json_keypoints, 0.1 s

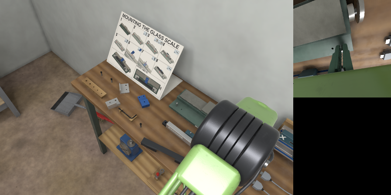R 1013 161 903, 0 0 -100, 13 -99 0, 7. Base. Camera 407 34 1851, 39 49 -78, 79 -62 0
{"arm": {"points": [1013.8, 161.1, 1022.5, 1011.6, 174.4, 902.5, 1015.2, 148.0, 902.5]}, "base": [0.0, 0.0, 0.000]}

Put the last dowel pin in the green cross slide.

{"arm": {"points": [1013.7, 161.1, 1020.7, 1010.6, 182.4, 900.7, 1016.3, 140.0, 900.7]}, "base": [0.0, 0.1, 0.000]}
